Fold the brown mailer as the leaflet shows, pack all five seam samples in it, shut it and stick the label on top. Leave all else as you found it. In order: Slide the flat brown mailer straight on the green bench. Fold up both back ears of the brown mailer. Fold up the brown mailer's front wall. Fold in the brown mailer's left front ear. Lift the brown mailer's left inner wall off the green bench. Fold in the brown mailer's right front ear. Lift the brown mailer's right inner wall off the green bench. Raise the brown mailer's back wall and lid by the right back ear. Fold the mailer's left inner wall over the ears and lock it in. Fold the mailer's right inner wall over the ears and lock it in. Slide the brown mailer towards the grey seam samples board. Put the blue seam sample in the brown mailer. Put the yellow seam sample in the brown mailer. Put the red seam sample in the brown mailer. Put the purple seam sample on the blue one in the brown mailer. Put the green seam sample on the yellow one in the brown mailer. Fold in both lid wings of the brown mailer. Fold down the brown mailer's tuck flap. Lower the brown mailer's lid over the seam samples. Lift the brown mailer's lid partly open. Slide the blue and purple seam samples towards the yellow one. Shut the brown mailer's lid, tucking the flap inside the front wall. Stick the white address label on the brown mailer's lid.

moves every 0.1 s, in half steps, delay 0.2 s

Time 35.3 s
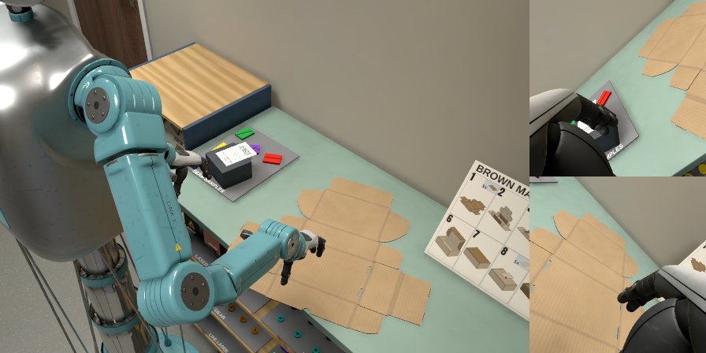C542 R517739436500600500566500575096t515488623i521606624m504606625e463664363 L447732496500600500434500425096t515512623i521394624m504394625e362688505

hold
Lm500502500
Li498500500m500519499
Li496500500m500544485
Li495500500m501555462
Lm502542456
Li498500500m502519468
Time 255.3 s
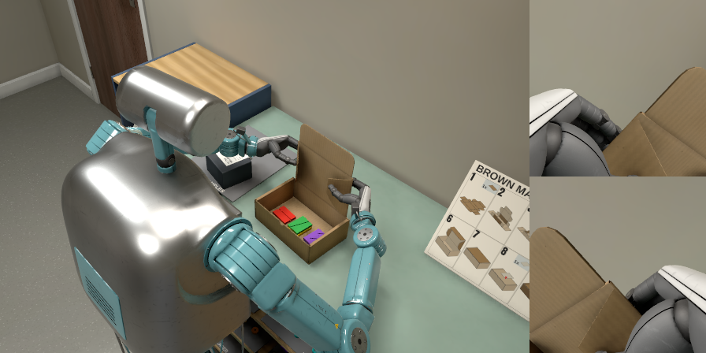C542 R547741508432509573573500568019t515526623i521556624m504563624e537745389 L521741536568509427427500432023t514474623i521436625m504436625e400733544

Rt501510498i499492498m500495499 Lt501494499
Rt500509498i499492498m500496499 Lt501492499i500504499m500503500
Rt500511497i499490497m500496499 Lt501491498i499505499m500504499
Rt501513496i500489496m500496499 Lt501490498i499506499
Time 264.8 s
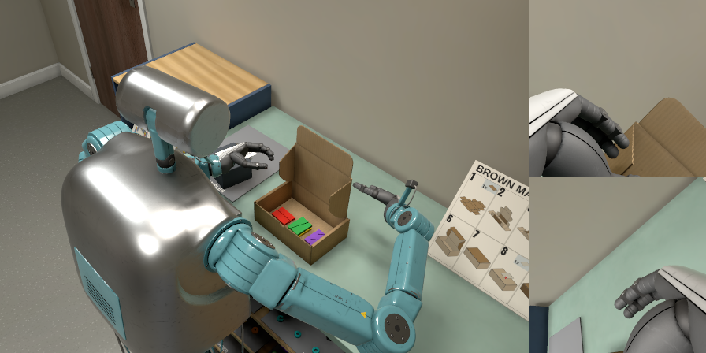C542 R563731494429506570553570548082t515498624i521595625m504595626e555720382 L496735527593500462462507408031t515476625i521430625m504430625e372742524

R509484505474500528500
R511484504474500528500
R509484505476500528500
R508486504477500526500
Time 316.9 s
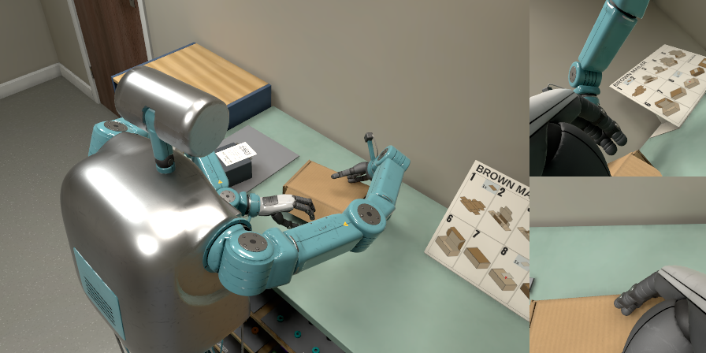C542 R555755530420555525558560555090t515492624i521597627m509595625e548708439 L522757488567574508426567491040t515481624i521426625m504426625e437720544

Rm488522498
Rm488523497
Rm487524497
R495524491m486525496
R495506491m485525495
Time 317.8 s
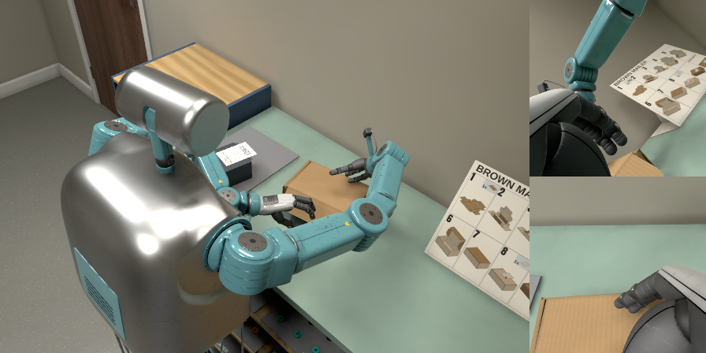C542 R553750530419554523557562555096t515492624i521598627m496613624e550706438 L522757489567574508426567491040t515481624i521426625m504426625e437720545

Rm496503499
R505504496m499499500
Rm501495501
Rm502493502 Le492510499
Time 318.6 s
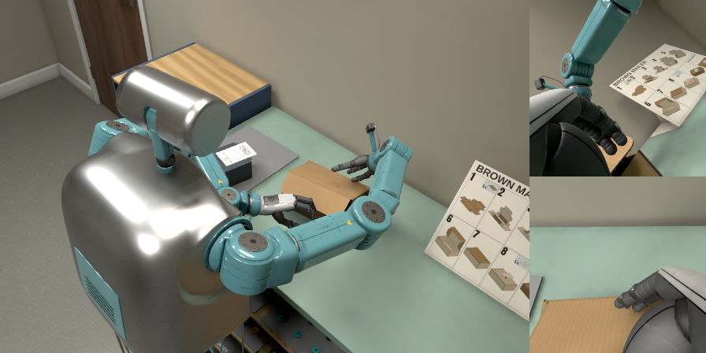C542 R554748529419554523557563553096t515492624i521598627m498609624e550705437 L522757488566574508426567491040t515481624i521426625m504426625e432727543

Rm503494500 Le454560467
Rm503496500 Le456558463
Rm503497500 Le457554458
Rm503499501 Le460550452
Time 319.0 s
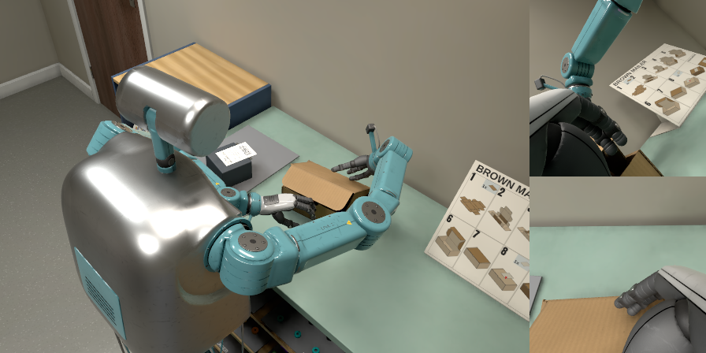C542 R554748529419554523557563553092t515492624i521598627m502601625e550705437 L522757489566575508426567491040t515481624i521426625m504426625e422740536

Rm502501501 Le462548448
R500500500t500502501i500503499m500501501 L497500502499500498500t500502500i500497500m500497500e462544448
R503486508m499500500 L481492525491502495500t500508500i500492500m500492500e447518483
R507472515502500499500 L464484548481504489500t500512500i500488500m500488500
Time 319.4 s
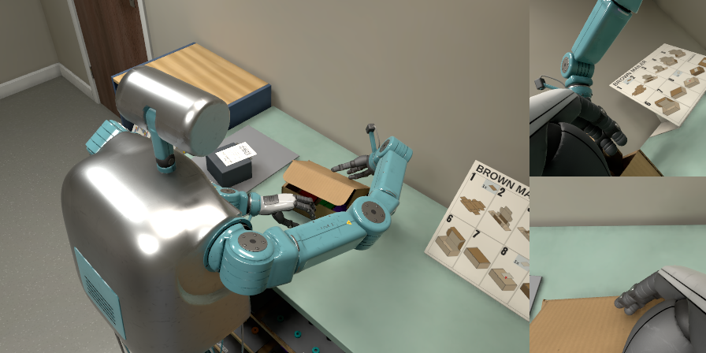C542 R554748529419554523557563553092t515492624i521598627m505600626e550705437 L522757489566574508426567491041t515481624i521425625m504425625e414750526

R505482526504502495500t500501500i500503499 L453480564476506486500
R502504532507504492500 L452480565473506485500
R502518532510506490500m500501500 L454480561473506485500
R502524532509506488500 L454482561476506486500
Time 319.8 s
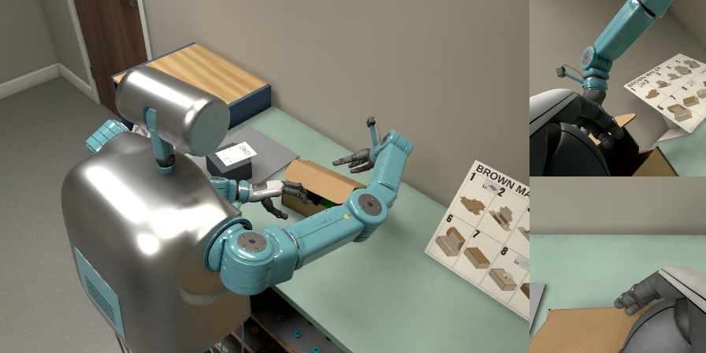C542 R555745534421556525559560554090t515494625i521597627m504600626e548702442 L513752500573568494432571482063t515492624i521414625m504414625e396746531

R501524534509506488500 L455488560477504483500
R499524534510504490500 L457496559477502483500
R499516521507504492500 L460510556480500480500
L463518554481498479500
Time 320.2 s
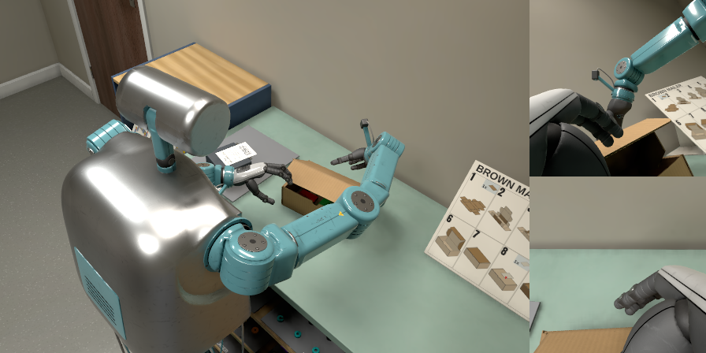C542 R555750541426560532566551556090t515494624i521597627m504601626e544704446 L504749513580557479440574471064t515493624i521414625m504414625e380743529

L462526552481494479500
L462526552483494478500
L464526551483494478500
L467524549483494478500e515528435
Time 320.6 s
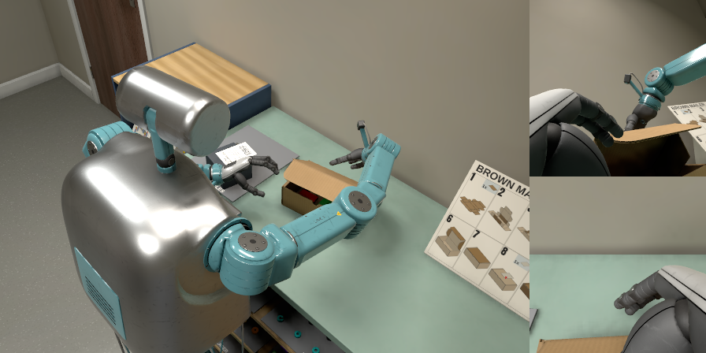C542 R556751542428561533567549555090t515494624i521597627m504601626e544705446 L495753524588541475452578460064t515493624i521414625m504414625e374751509

L479516532489496486500e514518459
L491506512
hold
hold
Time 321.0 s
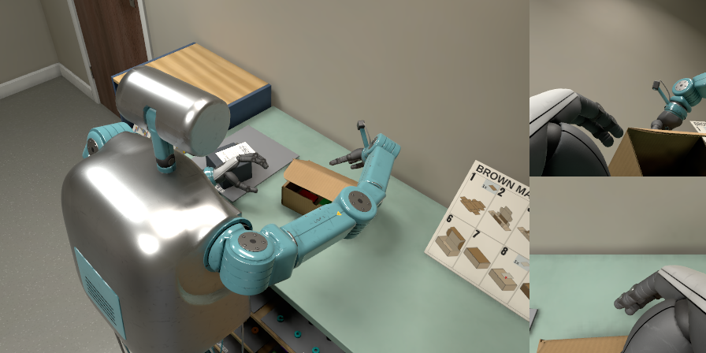C542 R556751542428561533567549555090t515494624i521597627m504601626e544705446 L491756531592529474462579452064t515493624i521414625m504414625e376755500

hold
hold
L502500499
L500500497
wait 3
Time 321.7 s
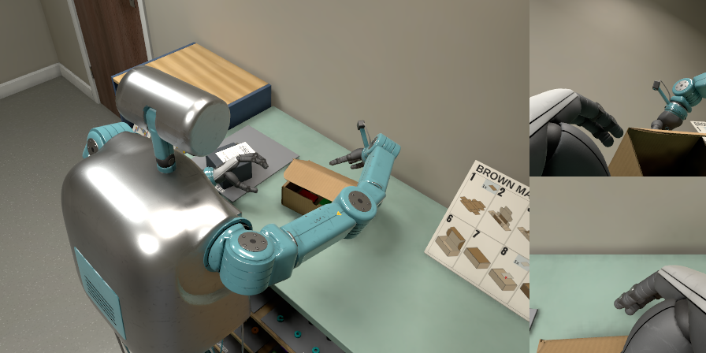C542 R556751542428561533567549555090t515494624i521597627m504601626e544705446 L491756531592529474461579452064t515493624i521414625m504414625e375755500

R497516500498500504500 L497492490502500503500t500493500i500506500m500505500
R493530498495500509500 L492484481503500508500t500488500i500512500m500511500
R489536496493502511500 L490482477505500509500t500494500i500503500m500501500
R489534496493502508500 L488482479505502509500t501484498i500509499m500504499
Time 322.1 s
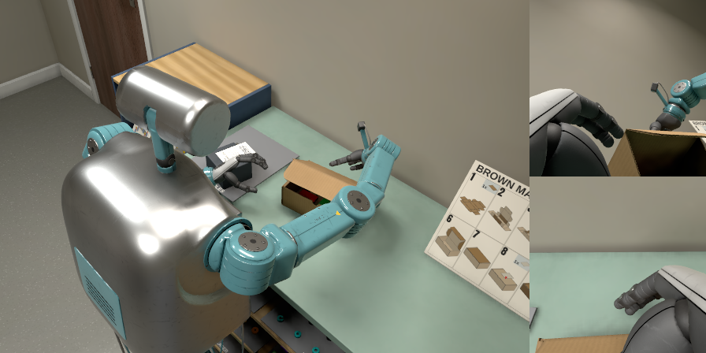C542 R555754542426559532565553554090t515494624i521597627m504601626e541706448 L490754529591532475459578453054t515488624i521419625m504418625e373753501

R491526492 L490482477506502508500t500498500i500503500m500503500
R491514489498500501500 L490482477506502508500t500498500i500504500
R492506481498502501500 L492482476505502509500m500504501
R489502473498502504500e537508453 L491482479505500509500t501493500i500505500m500501500
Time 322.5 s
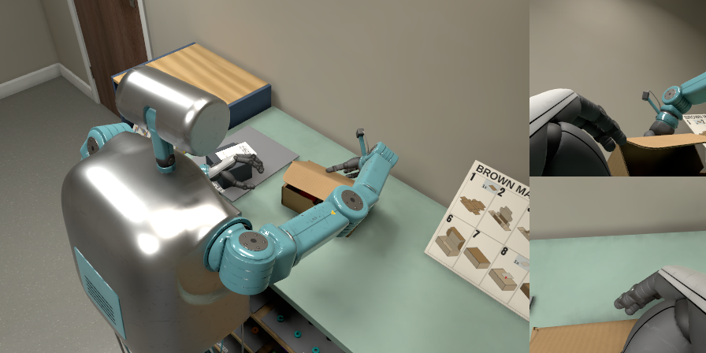C542 R553759540424557531564557552090t516494624i521597627m504601626e541708447 L488751524589539475454577457041t515480624i521425625m504423625e367749504

R487500470496502505500t499501500i500506498e536504452 L491482479507500509500t501481496i500512498m500505498
R487498470496504505500t499505501i500504499m500499500 L490482477507502509500t500497500i500502500m500502500
R487498470496504505500t499509502i500501500m500497500 L491482479505502509500t499507501i500496501
R487498470496502505500t500509502i500499500 L491482479505500509500m500499501
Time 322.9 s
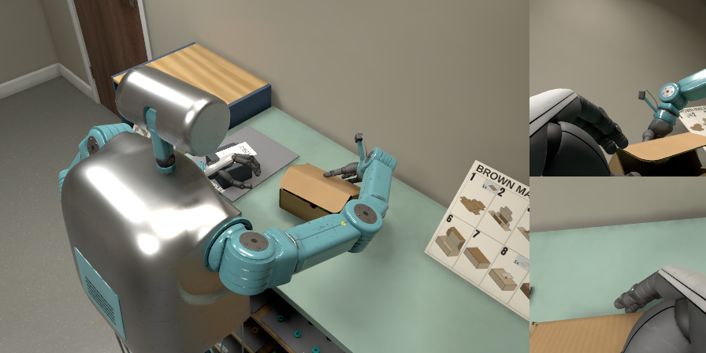C542 R550759534423556532564560549090t515495625i521598627m504601626e548710437 L485747519585547477448576461023t516468622i521433624m504427624e362743510

R487500470496502505500t500506501 L490482477506500508500
R487498470496502505500m500498500 L490482477506502508500
R487498470496502505500t500500499i500501500 L492482476505502509500
R488498471496502505500t500498499i500502500m500499500 L492484481505502509500
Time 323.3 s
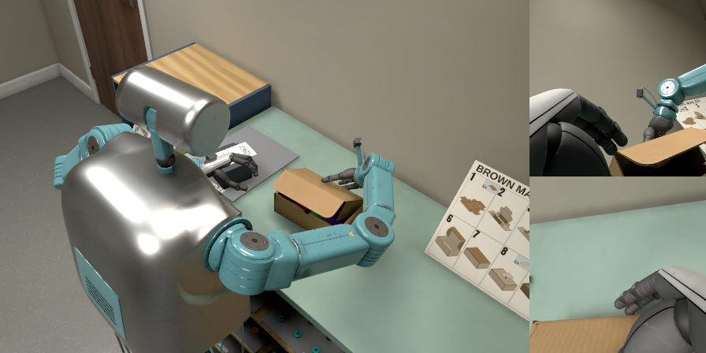C542 R547759528422554532562563546080t516503626i521597627m504599625e553711429 L483744514582553478443574464039t515480624i521426626m504426625e358736517

R492500483t500496499i500502500 L496490488
R498500494 L499496496501500502500
Rt499491499i500502499m500502500
Rm500503500 L498500501
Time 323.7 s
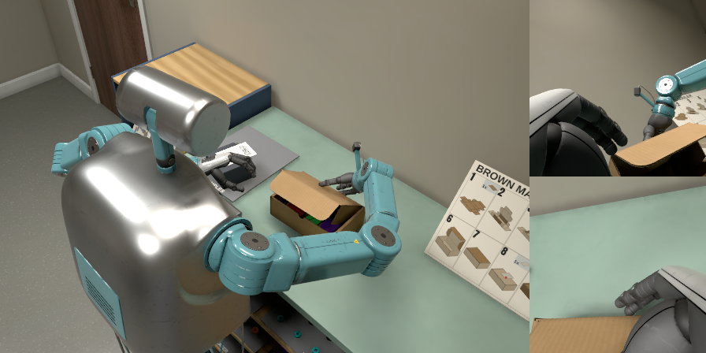C542 R545759524421552532561565545083t516500625i521599626m504598625e555711425 L482742512580557479440572466039t515480624i521426626m504426625e358732522

Rt500495499i500501499
Rm500501500 L500500500
L505500496501500502500
L530498480506498505500
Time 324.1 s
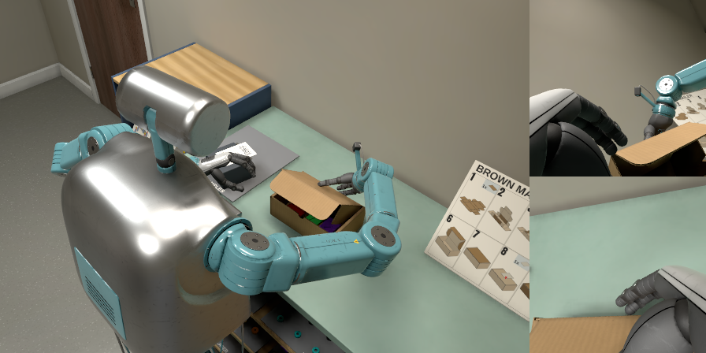C542 R545759524421552532561565545092t515494625i521600625m504601625e555711425 L482741512580557479440572466039t515480624i521426626m504426625e358732522

L556498461512496509500
L568498454514496512500
R500500500 L567500453514498515500
L563500451513498513500e608546512
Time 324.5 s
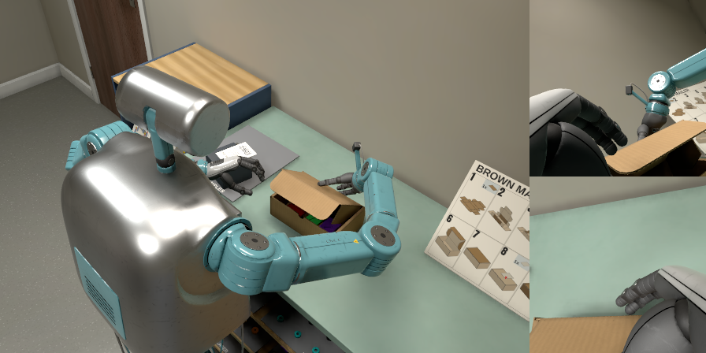C542 R545759524421552532561565545092t515493624i521600625m504601625e555711425 L492741505577562486437571469039t515480624i521426626m504426625e371737529

L563502454513498510500e606544496
L561508458512500509500e595538485
L557514463508500507500e580530479
L553518467506500505500
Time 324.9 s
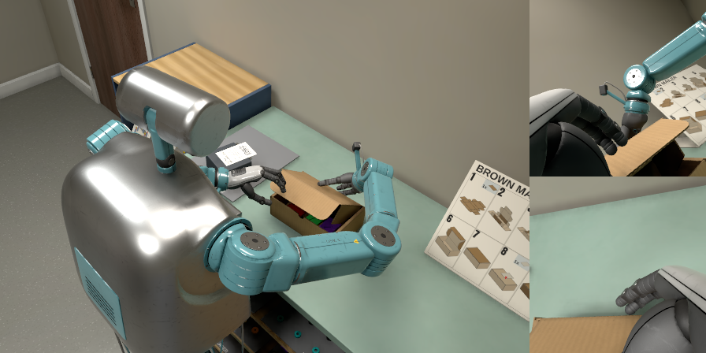C542 R545759524421552532561565545092t515493624i521600625m504601625e555711425 L506743496572570493431568475039t515480624i521426626m504426625e394747529

L545520470
L527526482501502502500
L507534492
L496536498500500500500
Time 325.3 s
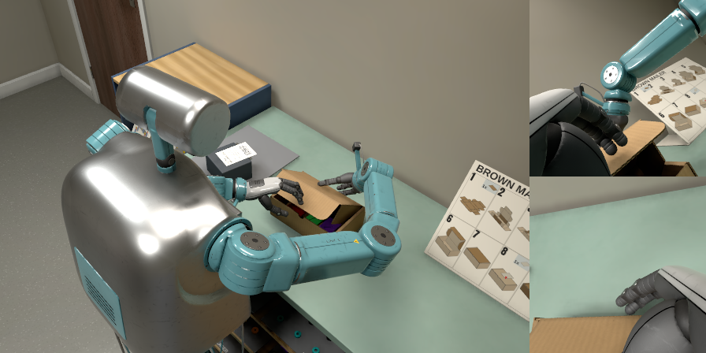C542 R545759524421552532561565545092t515493624i521600625m504601625e554711425 L515747490570572495429567477039t515480624i521426626m504426625e404752524

L497536500
L498536501
L501536502
L504532505
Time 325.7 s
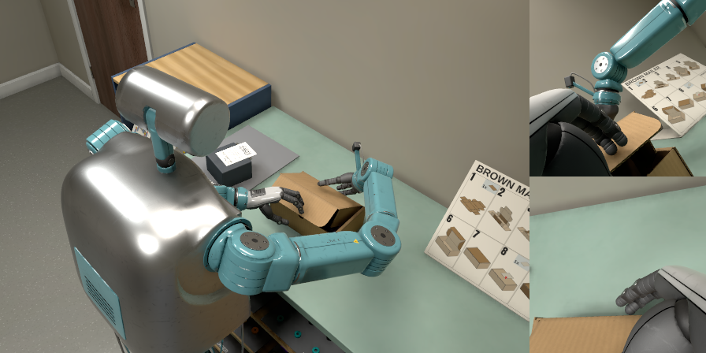C542 R545759524421552532561565545092t515493624i521600625m504601625e554711425 L514755489570572495429567477039t515480624i521426626m504426625e400753520

L505526506m500499500e497500500
L509514511
L514506515
Rm500499500 L510500510
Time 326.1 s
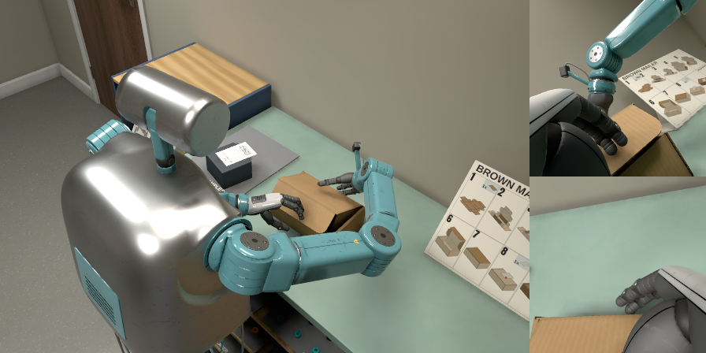C542 R545759524421552532561565545092t515493624i521600625m504601625e554711425 L515760491570572495429567478039t515480624i521426626m504426625e400754520

L504500505m499498501
hold
hold
Rm499498500
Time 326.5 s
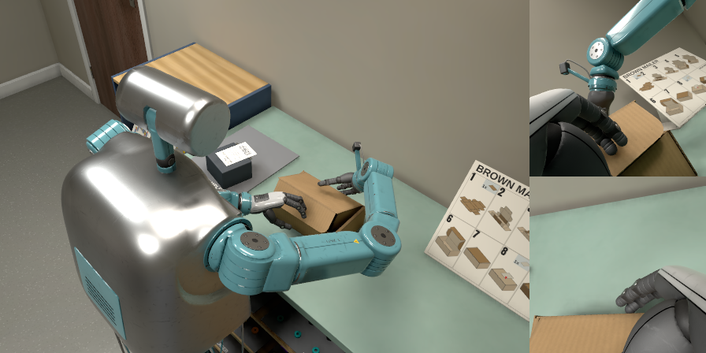C542 R545759524421552532561565545092t515493624i521600625m505601625e554711425 L517761492570572495429567477039t515481624i521426626m504426625e400753520

hold
L504498505
L510496510m500498501
L514498515
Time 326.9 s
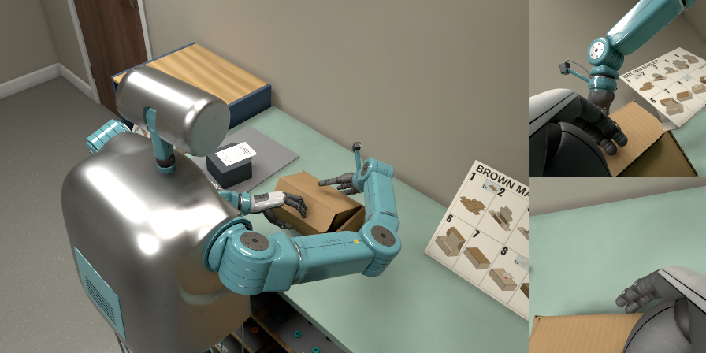C542 R545759524421552532561565545092t515493624i521600625m504601625e554711425 L517760492570572495429567477039t515481624i521426626m504426625e401753521

Rm499497500 L514498515
L513500513
L513502513
L513504513
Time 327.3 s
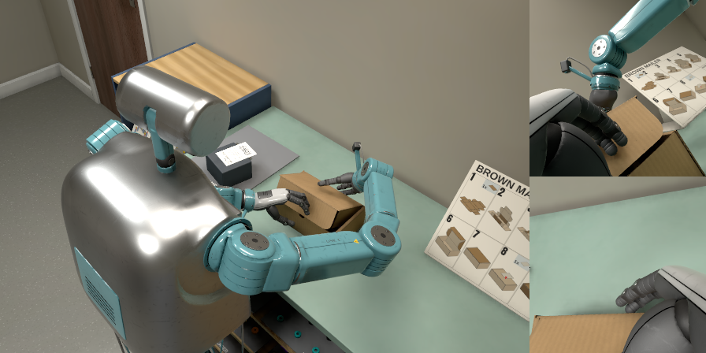C542 R545759524421552532561565545092t515493624i521600625m504601625e554711425 L519760495570572495429567478039t515481624i521426626m504426625e403752522

L510504513
Rm499496500 L507504509m499497501
hold
Rm499494501 Lm499497500
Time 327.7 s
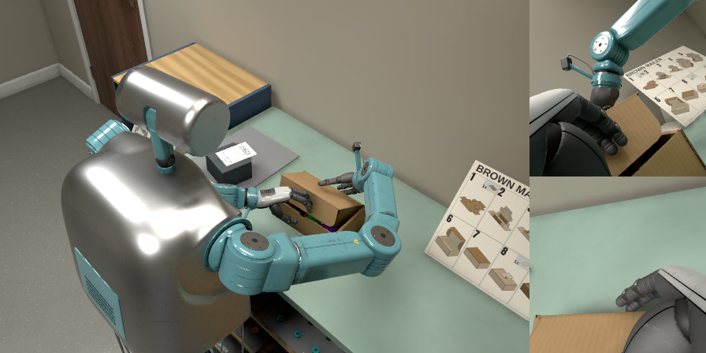C542 R545758524421552532562565545093t515493624i521600625m504603625e554711425 L521760497570571495430567478039t515481624i521426626m505426626e404752523

hold
hold
R498502497502500496500m498493501
R495504496504500492500 L504504505
R494506495507500489500m498492501
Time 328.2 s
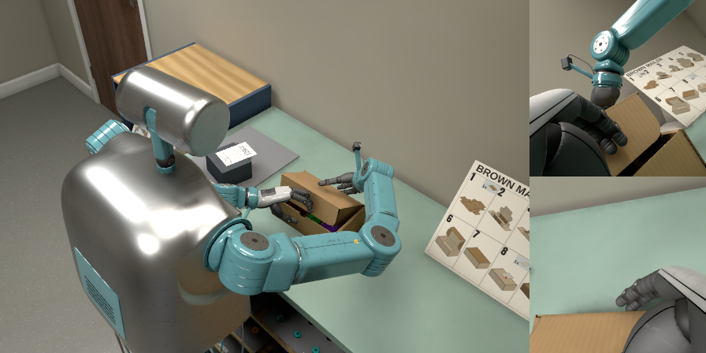C542 R546758524422553532562564545093t515493624i521600625m505603625e555711425 L521760497570571495430568478040t515481624i521426626m505425625e404752523

R494506495507500489500 L504506505
R494506495505500491500 L502510503m498498501
R492506496504500492500m499492500 L502514503
R494506495504500492500 L502516503
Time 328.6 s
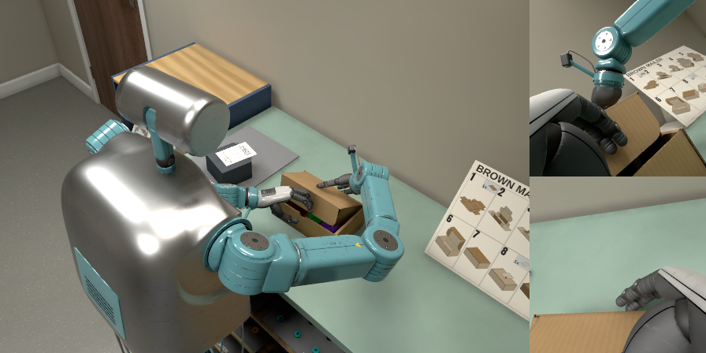C542 R545759524426557536567556549093t516493624i521600625m504602625e556712421 L522761497570571495430568478039t515481624i521426626m505426625e404752523

R494506495505500494500t498500500m499491500 L502516503
R494506495505500494500 L501516504
R491506495504500492500 L501516504
R491506495504500492500t497500500m499490501 L502514503
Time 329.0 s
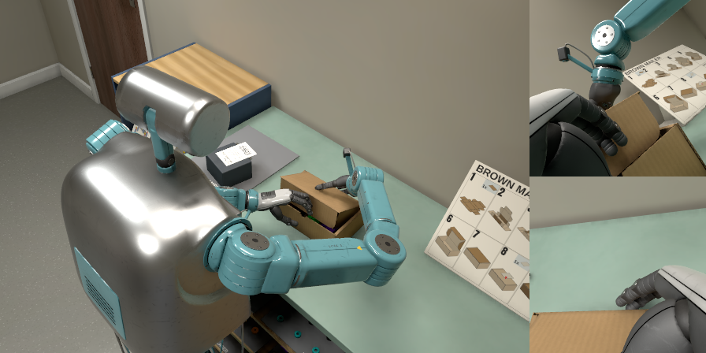C542 R544760523430560538570550551093t517493624i521600625m504602625e556713419 L521763497570571495430568478039t515481624i521426626m504427625e403753521

R492506496505500494500 L502514503m498494501
R492506496504500495500m499489501
Rt497500500m499488501 L502506506
Lm498493501
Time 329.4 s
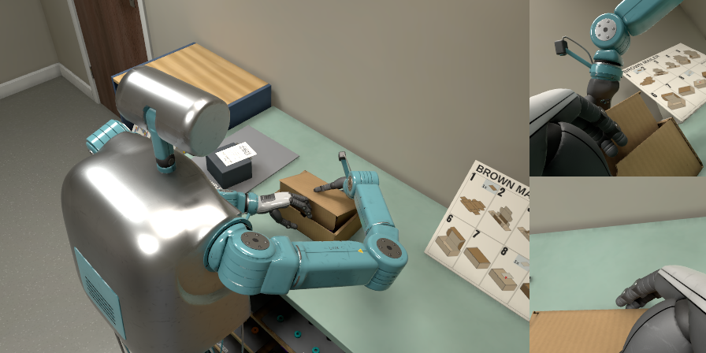C542 R544761523433562541573543553093t516493625i521600625m504603625e557713417 L521766496570571495430568478038t515481624i521426626m504428625e402754520

Rt496500499 Lm498492501
Rm499487500 Lt500501500i500499500m498491500
R496504498 L500500503t500505500i500494500m498486500
R498506501m499486500e501494502 L493498498m498485500
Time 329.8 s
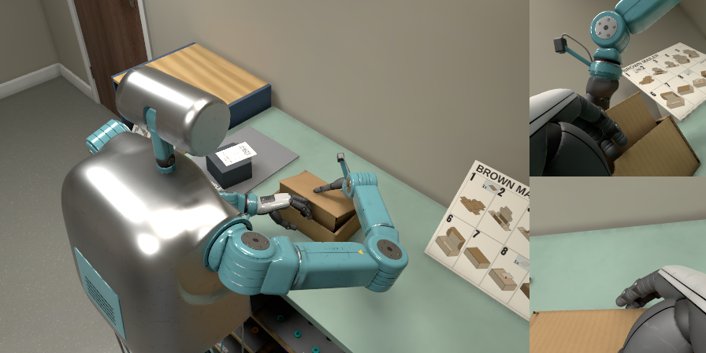C542 R544761523434562541573543553093t516493625i521600625m504603625e557713417 L521766496570571495430567478038t515481624i521426626m504428625e402754519

R500506503499500498500 L489496493m498485500
R501506502502500496500 L487494490498500501500
R500506500504502495500t495505501 L472482499499504508500e488476540
R497506500505502491500t494506501 L450468511499510518500
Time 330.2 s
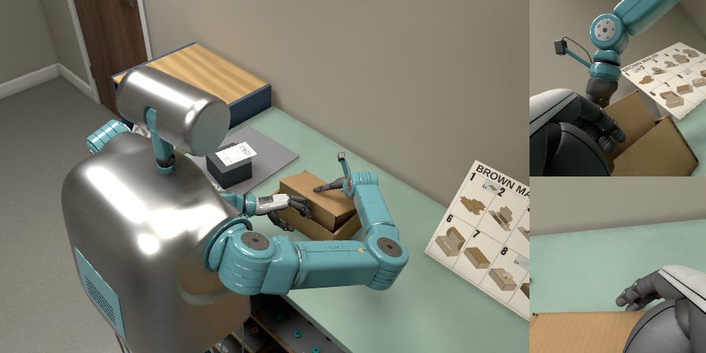C542 R544761523434563541573543553095t517489623i521600625m503598625e557712417 L519766495570572495429567478051t514485624i521421626m503418625e400754519

R498506501506500488500t495506501m500495500 L435462520498514524500m500498501
R497506500509500488500t497505501m500500501 L427462524498514527500m501504501
R499506498509500488500m500503501 L434464539499512528500m502508501
R499506498509500488500t499503501m501508500 L444468559500512530500m501508500
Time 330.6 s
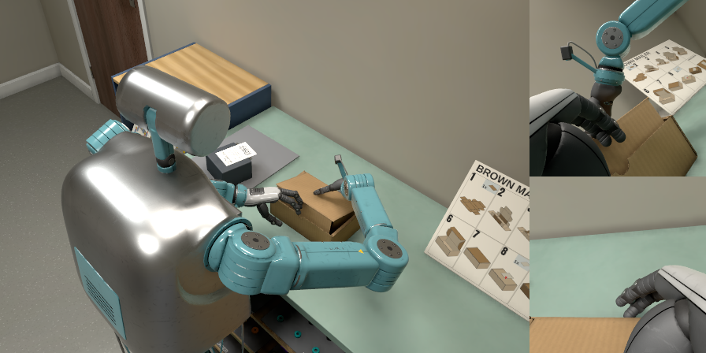C542 R544762524438565544576536554087t513493624i521600625m503590625e557713416 L508760498559580490420557482054t515486624i521421626m502411625e395741536

R497506500507500489500t500502501m501508499 L450472576500510530500
R497506500507500489500 L455474586501508527500
R496504498507500489500t501502501m500503500 L459474590501508527500
R496504498508500491500 L460474592502508529500
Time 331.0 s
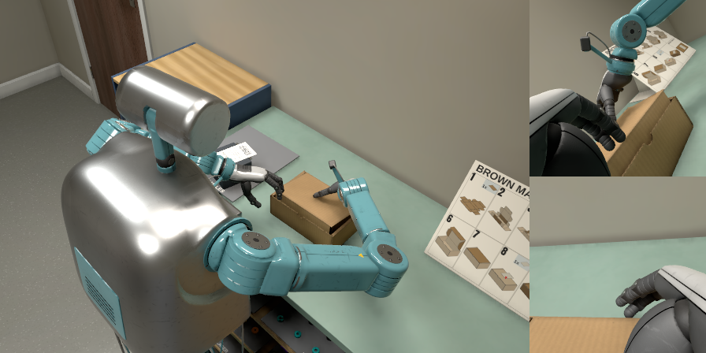C542 R544763523443567548579527556090t513494625i521600625m504598625e557715414 L495754511540591487409539489050t515486624i521421626m504420625e387719550

R497506500507500492500t501501500m500501500 L460474592500506530500
R497506500507500492500t501500500 L461474591499504528500
R499504498507500492500 L466478587500500526500
R499504498505500494500 L473482582500494523500
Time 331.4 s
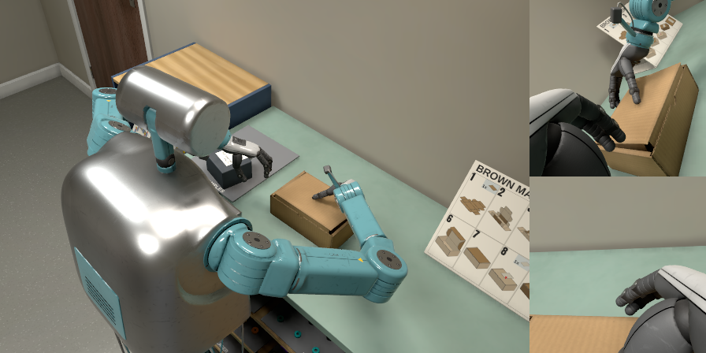C542 R543764523447568551580519557090t514495625i521600625m504600625e556718412 L486748531520597487402519494050t515486624i521421626m504420625e381702554

R497506500504500492500t499500500 L483488576502486522500
R497506500504500492500 L492492572503478520500
Rt499499499 L497496568503472518500
Rt498499499 L502498567507468515500e522490508
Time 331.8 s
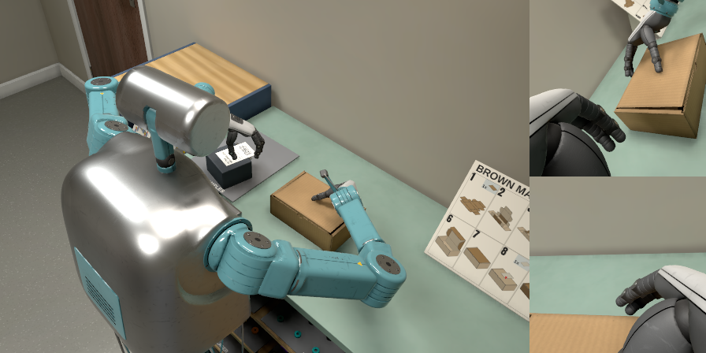C542 R543764523451569553581512558091t516495625i521600625m504600625e555720411 L480745549505599488401503487050t515486624i521421626m504420625e382698555

L503498566507466515500
L503498566505466514500
Rt497499500 L502498567504468515500
L503498566505468516500
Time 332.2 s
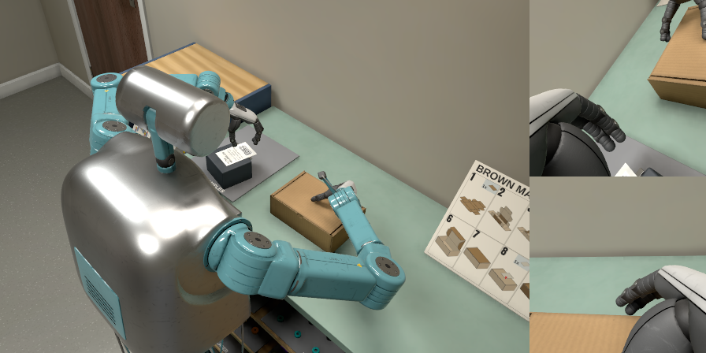C542 R543765523452569554581511558092t516494624i521600625m504600625e555720411 L480744564495599491407492464050t515486624i521421626m504420625e387697557

L502498544506478511500
L501500517
R499502498502500499500t496500499 L500500503
hold
